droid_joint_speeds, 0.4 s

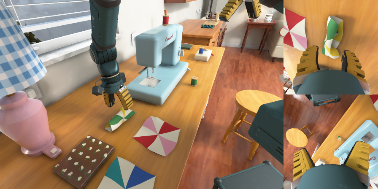R joints -28 30 4 107 -23 56 46, 464 21 314, 0 0 -100, 0 100 0, 87. L joints 43 44 7 93 -29 44 -62, 454 478 61, -12 -12 -99, 71 69 -17, 57. Torso joints 116. Camera -21 513 402, 81 -21 -54, -28 -96 -4

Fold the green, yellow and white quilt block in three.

[0.00, 0.00, 0.00, 0.00, 0.00, 0.00, 0.00, 0.00, 0.00, 0.15, -0.04, -0.04, -0.04, -0.11, 0.01, 0.36, 0.000]
